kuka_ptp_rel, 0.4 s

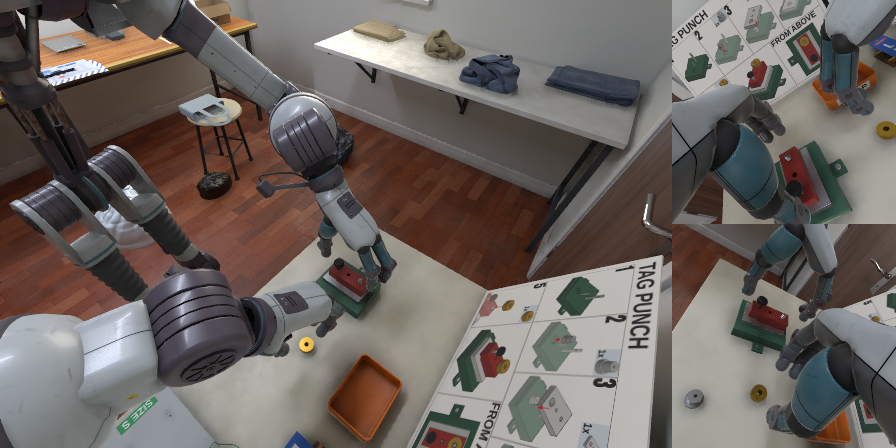R joints 71 52 -71 111 73 -53 -8, 620 -117 94, 0 0 -100, 48 88 0, 47, tips 21 24 153, 34 92 155, 9 92 155. L joints 47 31 -45 118 22 -85 41, 637 47 99, 4 -1 -100, -97 23 -4, 97, tips 21 0 153, 30 -117 154, 6 -117 154. Torso joints 536. Base. Camera 750 -295 607, -26 62 -74, 91 42 3

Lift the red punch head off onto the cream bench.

R: PTP_REL {A1 -0.62, A2 1.21, A3 0.99, A4 2.38, A5 -6.04, A6 -0.82, A7 10.68}
L: GRIP(97.1)
